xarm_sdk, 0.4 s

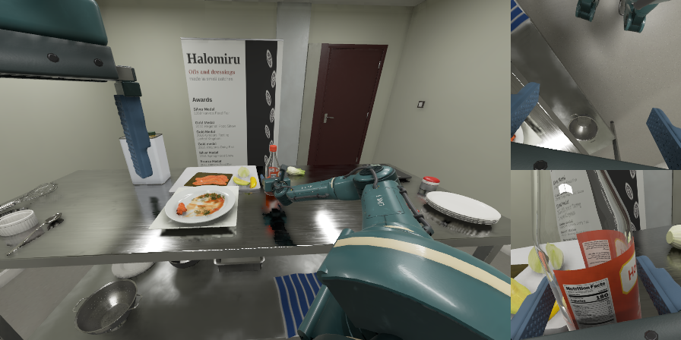R 544 -692 82, 77 -63 -8, -63 -78 3, 80. L 283 -55 373, 0 0 -100, 0 100 0, 110. Camera 91 -69 435, 61 -69 -39, -75 -67 0
right.set_servo_cartesian([544.1, -691.6, 81.6, 161.9, -85.2, -20.9])
right.set_gripper_position(620)
left.set_servo_cartesian([283.1, -54.7, 373.4, -180.0, 0.0, 180.0])
left.set_gripper_position(850)

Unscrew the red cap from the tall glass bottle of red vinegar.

right.set_servo_cartesian([544.3, -691.6, 81.3, 169.2, -84.9, -28.2])
right.set_gripper_position(311)
left.set_servo_cartesian([283.2, -54.6, 373.4, -180.0, 0.0, 180.0])
